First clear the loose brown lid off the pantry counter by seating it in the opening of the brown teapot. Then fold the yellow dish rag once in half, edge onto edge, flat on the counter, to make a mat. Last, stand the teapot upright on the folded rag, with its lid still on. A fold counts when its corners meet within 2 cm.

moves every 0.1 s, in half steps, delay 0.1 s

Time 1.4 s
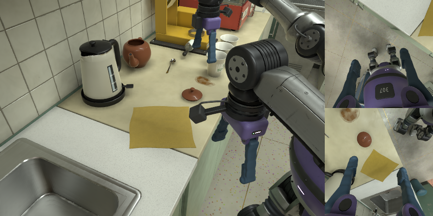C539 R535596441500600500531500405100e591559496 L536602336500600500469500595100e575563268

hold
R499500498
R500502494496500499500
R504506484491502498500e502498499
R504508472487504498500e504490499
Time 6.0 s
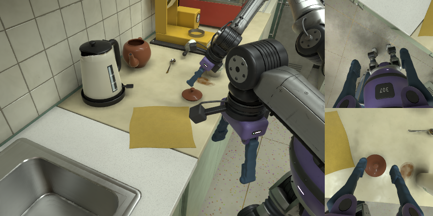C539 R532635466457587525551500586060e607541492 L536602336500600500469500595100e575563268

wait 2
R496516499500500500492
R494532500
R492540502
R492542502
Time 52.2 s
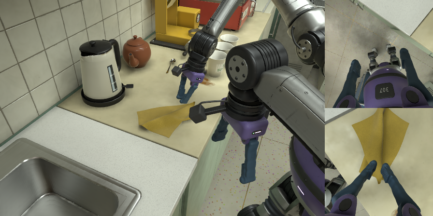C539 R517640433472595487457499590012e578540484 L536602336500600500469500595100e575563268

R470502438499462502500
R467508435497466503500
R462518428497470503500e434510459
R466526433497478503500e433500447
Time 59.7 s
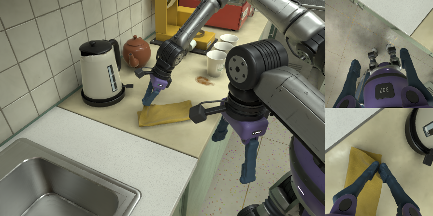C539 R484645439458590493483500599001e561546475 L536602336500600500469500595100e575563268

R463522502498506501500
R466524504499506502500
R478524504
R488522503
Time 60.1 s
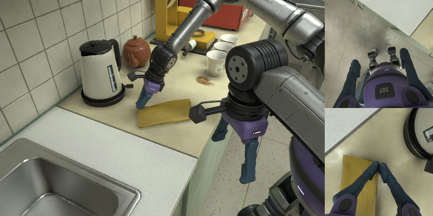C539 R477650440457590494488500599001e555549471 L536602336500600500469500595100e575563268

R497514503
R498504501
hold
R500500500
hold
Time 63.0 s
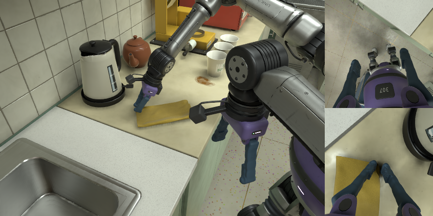C539 R476652443457590495488500599013e555551472 L536602336500600500469500595100e575563268

R497472526
R498452523
R499436519
R506432521
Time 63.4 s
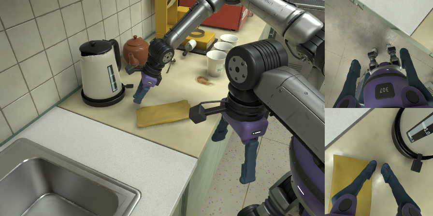C539 R476642448456590494488500599013e562550478 L536602336500600500469500595100e575563268

R512434526e544488529
R512446526e536492523
R508460521
R506480513
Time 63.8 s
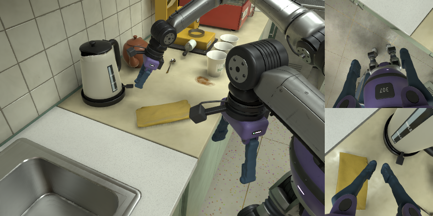C539 R478630453456590494488501599013e570549484 L536602336500600500469500595100e575563268

hold
hold
hold
R525508501499496498515
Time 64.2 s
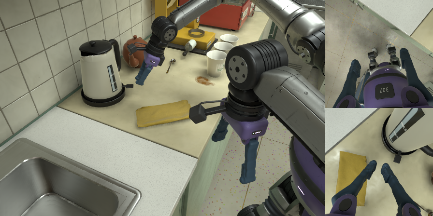C539 R478630453457590495488500599013e571549484 L536602336500600500469500595100e575563268

R555520503501494496500
R578530503503494495500e548506528
R590534501502492493500e550490521
R596536501502490493500e546468509
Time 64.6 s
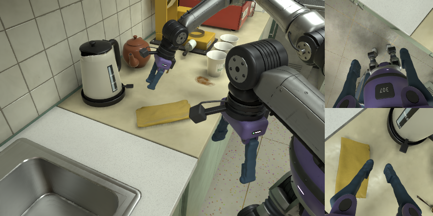C539 R494636454460591493483500599028e581550490 L536602336500600500469500595100e575563268

R597536503502490493500e539454497
R597538505502492493500e533454491
R592536502500492492500e526460490
R575528501500492494500
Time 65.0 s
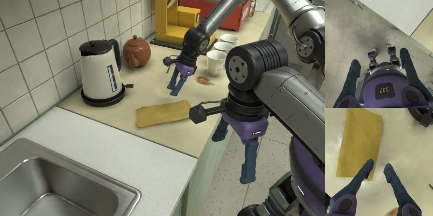C539 R515644454465593491476500597028e588540488 L536602336500600500469500595100e575563268

R555520503501494496500
R530512502
hold
hold
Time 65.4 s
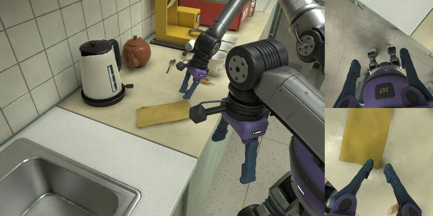C539 R523646455467594491474500596028e590537488 L536602336500600500469500595100e575563268

hold
R499514498499500498500
R498528499497500497500
R498532499495500497500
R498526499
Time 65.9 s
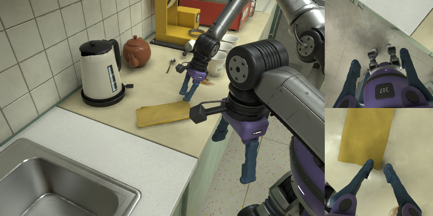C539 R522650454468594489474502596028e588542489 L536602336500600500469500595100e575563268

R499514498
hold
hold
hold
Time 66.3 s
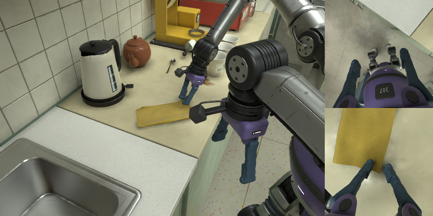C539 R522653454468594489474503596028e587543490 L536602336500600500469500595100e575563268

R500502500
R500506500
R500508500
R500508500
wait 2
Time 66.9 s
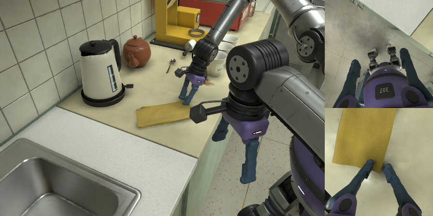C539 R522653454468594488474503596028e587544490 L536602336500600500469500595100e575563268

hold
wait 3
R501508502500502500472
hold
R499506502
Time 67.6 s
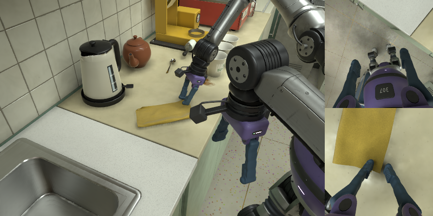C539 R522653454468594488474503597009e587544490 L536602336500600500469500595100e575563268

R499504502
R501504502
R500506500
hold
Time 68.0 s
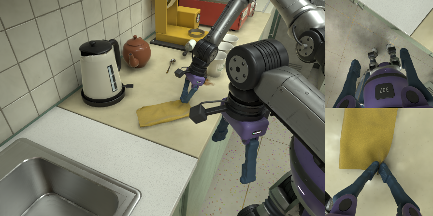C539 R522654454468594488474503597001e587544490 L536602336500600500469500595100e575563268

R501508502
hold
hold
hold
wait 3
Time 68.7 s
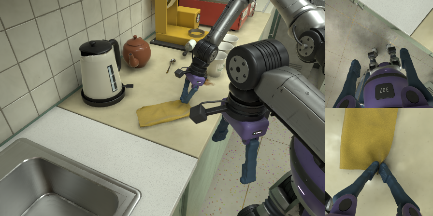C539 R522654454468594488474503597001e587544490 L536602336500600500469500595100e575563268

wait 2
R499486498502500499500
R497462490504500499500
R493446475504498501500
R493440460504498501500
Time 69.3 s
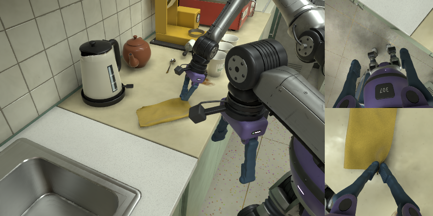C539 R521647451468594490474501597001e588540488 L536602336500600500469500595100e575563268

R492444450
R490452443
R489462432
R492472427
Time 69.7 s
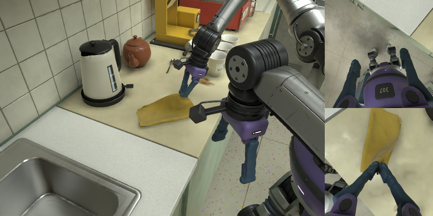C539 R519636439468594491474500597001e587539487 L536602336500600500469500595100e575563268

R494486423e456518492
R495498426
R501508454
R509514489
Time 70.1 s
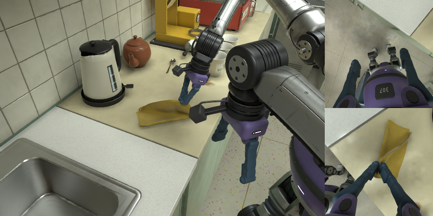C539 R519635424468594492474499597001e577542485 L536602336500600500469500595100e575563268

R516518527
R517518551
R518522555
R519528553
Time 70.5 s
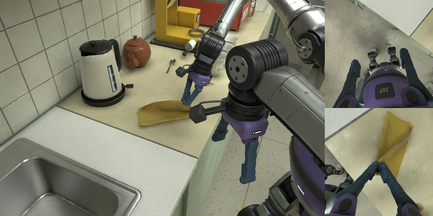C539 R522639433468594490474501596001e584542488 L536602336500600500469500595100e575563268

R518528547
R515524537
R509514523
hold
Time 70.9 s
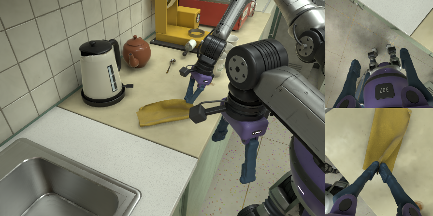C539 R525644441468594491474500596001e587539488 L536602336500600500469500595100e575563268

hold
hold
hold
hold
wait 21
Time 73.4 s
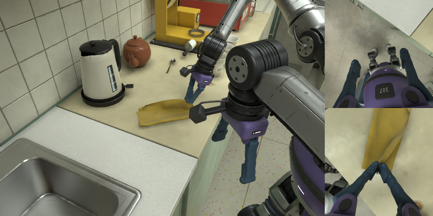C539 R525644441468594491474500596001e587539488 L536602336500600500469500595100e575563268

hold
hold
hold
hold
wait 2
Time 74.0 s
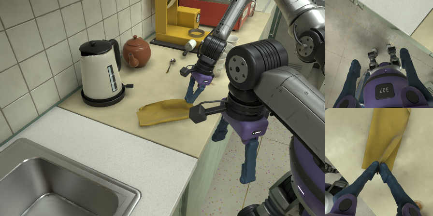C539 R525644441468594491474500596001e587539488 L536602336500600500469500595100e575563268

hold
hold
hold
hold
